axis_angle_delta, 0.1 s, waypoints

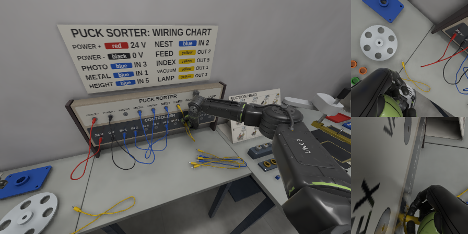R 652 -247 132, 52 52 -68, -7 -77 -64, 0, tips 13 36 105, 19 56 108, 6 45 63, -10 43 56, -22 42 51. L 348 299 327, -4 -87 -49, -37 -44 82, 14, tips 17 -26 106, 17 -68 108, 7 -44 74, -10 -40 66, -21 -39 59. Base. Head -17 36. Camera 106 -25 609, 77 -24 -59, -29 -96 0

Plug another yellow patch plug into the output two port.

right position: 0.2 0.0 0.1; rotation: 0.18 -0.93 0.31 0.2; gripper: 1.4; thumb: 0.4 -1.0 0.2; index: -0.1 1.2 -0.1; middle: 0.0 0.0 0.9; ring: 0.0 -0.3 1.0; little: 0.1 -0.3 0.8
left position: 0.1 0.0 0.0; rotation: 0.24 0.15 0.96 0.4; gripper: 1.3; thumb: 0.0 0.0 -0.1; index: 0.0 0.0 0.0; middle: 0.0 0.0 -0.1; ring: 0.0 0.0 -0.1; little: 0.1 0.1 -0.1
base: 0.0 0.0 0.0
head: 0.6 0.0
